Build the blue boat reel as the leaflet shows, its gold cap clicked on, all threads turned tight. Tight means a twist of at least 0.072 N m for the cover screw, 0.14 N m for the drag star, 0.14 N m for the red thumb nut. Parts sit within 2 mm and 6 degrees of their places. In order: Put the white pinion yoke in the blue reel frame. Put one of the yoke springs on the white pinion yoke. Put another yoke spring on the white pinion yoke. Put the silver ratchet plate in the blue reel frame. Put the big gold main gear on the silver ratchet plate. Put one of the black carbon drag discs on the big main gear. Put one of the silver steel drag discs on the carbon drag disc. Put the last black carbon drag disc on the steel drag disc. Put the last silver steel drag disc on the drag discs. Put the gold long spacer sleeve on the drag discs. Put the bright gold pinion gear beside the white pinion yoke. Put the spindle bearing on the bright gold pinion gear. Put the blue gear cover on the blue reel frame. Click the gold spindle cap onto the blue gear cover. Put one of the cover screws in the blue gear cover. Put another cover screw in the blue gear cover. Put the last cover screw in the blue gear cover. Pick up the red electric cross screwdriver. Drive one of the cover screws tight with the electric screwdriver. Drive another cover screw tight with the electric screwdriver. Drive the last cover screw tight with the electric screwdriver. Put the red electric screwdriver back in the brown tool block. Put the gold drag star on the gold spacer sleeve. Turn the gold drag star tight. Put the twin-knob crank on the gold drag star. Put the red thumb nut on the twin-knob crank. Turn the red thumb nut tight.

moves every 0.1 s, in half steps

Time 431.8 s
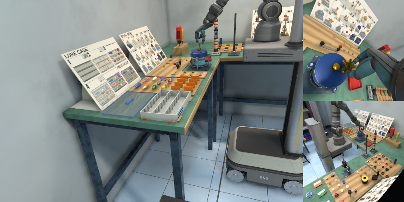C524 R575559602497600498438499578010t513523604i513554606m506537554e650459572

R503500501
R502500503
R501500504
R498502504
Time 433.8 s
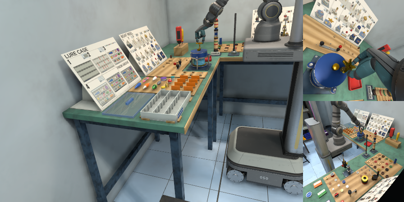C524 R575559602497600498438500578010t512524604i513554606m506537553e651459572

hold
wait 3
R499498503
hold
R498498501
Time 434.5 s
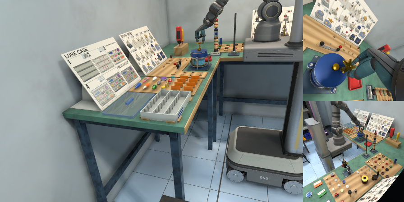C524 R575558602497600498438500578010t512523605i513554606m506537554e651459572

R498500501
hold
R498502501
R500504500
hold
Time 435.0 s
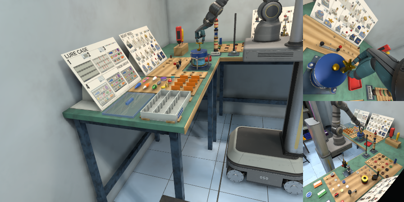C524 R574559602497600498438500578010t512523605i513554606m506537554e651459572

R501504502
R499504503
hold
R498502501
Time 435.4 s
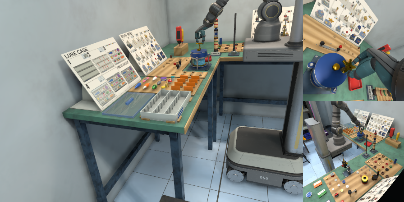C524 R575559602497600498438499578010t512523605i513554606m506537554e650459572

R500500500t502506499i501494498m500500501
hold
hold
hold
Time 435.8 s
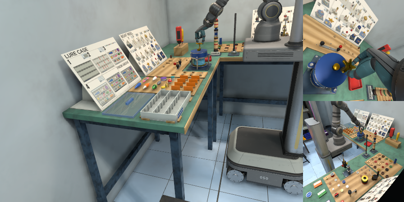C524 R575559602497600498438499578010t513523605i513554605m506537554e650459572

hold
R499500503
R499504503
R499518503
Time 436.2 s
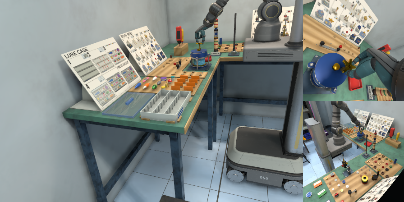C524 R575559602497600498438499578010t513523605i513553605m506537555e650459572

R501530502t500504499i500496499
R500530500t500501500i500499500
Rt500498500i500502500
Rt500496501i500505501
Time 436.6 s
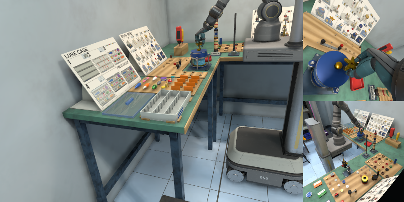C524 R575563602497600498438500578009t513524605i513553605m506537555e647460573

Rt500494500i500507500m500500502
Rt500492500i500509500m500499504
R499500503m499500505
Rt499496500m499500505
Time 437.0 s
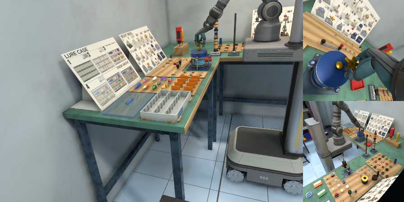C524 R575564602497600498438500578020t513516605i513561605m505537559e647460573

Rm500500504
hold
Ri499500500
Rm500500501
hold
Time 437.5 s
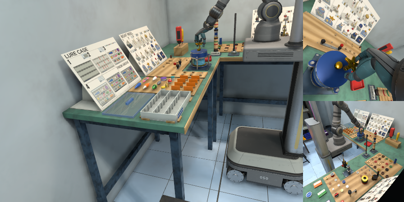C524 R575564602497600498438500578022t512515605i512562605m506537562e647460573

hold
R498494501502500496500
R497488502505502494500
R496482501508504487500
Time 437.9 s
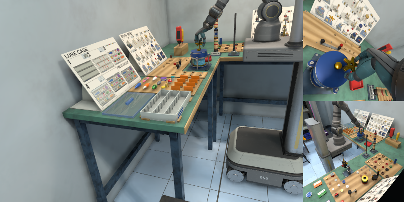C524 R574563602499600500438499579022t512515605i512562605m505537562e647460573

R496480501510506483500
R494480499511508478500
R497482499511508478500
R497486499508506483500
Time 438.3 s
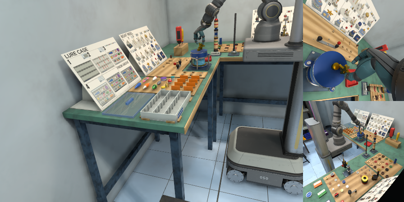C524 R574560602510599506441501581022t512515605i512562605m505537562e646461572

hold
hold
hold
hold
